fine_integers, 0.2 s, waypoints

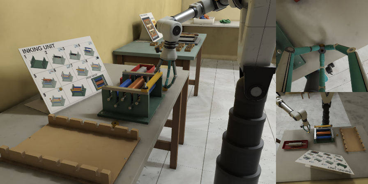R 348 -333 30, 8 -5 -100, -89 -44 -5, 18, tips 0 -15 198, 13 8 199, -14 8 199. Camera 179 836 457, 24 -90 -37, -97 -26 0
34816,-33297,2998,26647,-16544,1411,1795,0,-1478,19843,1286,753,19894,-1408,848,19895

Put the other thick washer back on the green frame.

34833,-33252,3284,26650,-16545,1411,249,0,-954,19651,567,427,19670,-601,349,19596
